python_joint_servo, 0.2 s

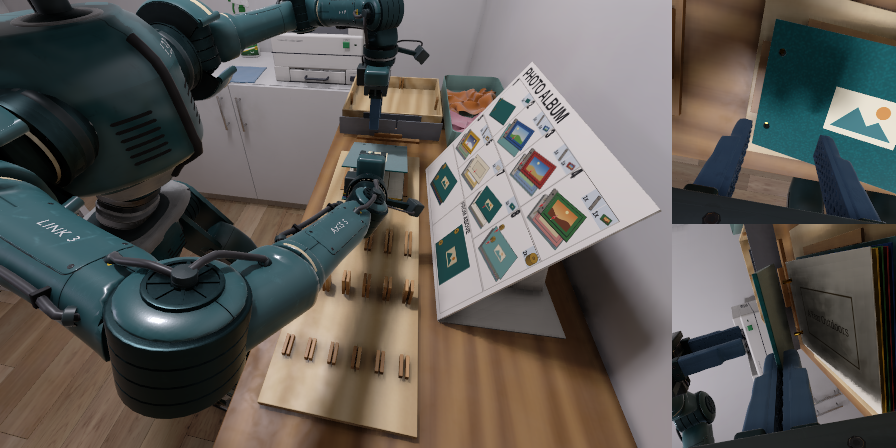R joints 87 19 -111 92 17 16 -26, 441 150 946, 0 97 -26, 0 -26 -97, 2. L joints 95 63 -85 110 -85 97 -133, 425 294 983, 0 0 -100, 0 -100 0, 50. Torso joints 360. Base. Camera 476 -388 1316, -15 69 -71, 98 20 -2
right.servo_j([1.518, 0.336, -1.937, 1.614, 0.303, 0.283, -0.461])
right.gripper.move(0.002)
left.servo_j([1.654, 1.106, -1.491, 1.915, -1.485, 1.697, -2.325])
left.gripper.move(0.050)
torso.move(0.360)
base.move(0.000, 0.000, 0.000)

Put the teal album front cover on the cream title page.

right.servo_j([1.512, 0.333, -1.933, 1.611, 0.302, 0.282, -0.465])
right.gripper.move(0.000)
